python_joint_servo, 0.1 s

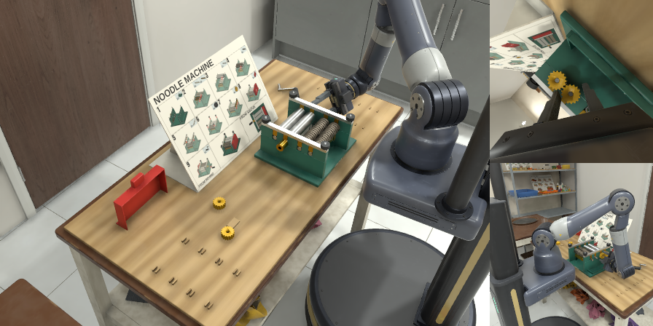R joints 49 69 96 63 87 -49, 400 -88 848, 39 91 -16, -49 6 -87, 44. Torso joints 505. Base. Camera 5 1105 1791, 35 -64 -69, -87 -49 1
arm.servo_j([0.854, 1.207, 1.683, 1.100, 1.521, -0.850])
arm.gripper.move(0.044)
torso.move(0.505)
base.move(0.000, 0.000, 0.000)

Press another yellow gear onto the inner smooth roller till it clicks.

arm.servo_j([0.855, 1.206, 1.686, 1.103, 1.518, -0.852])
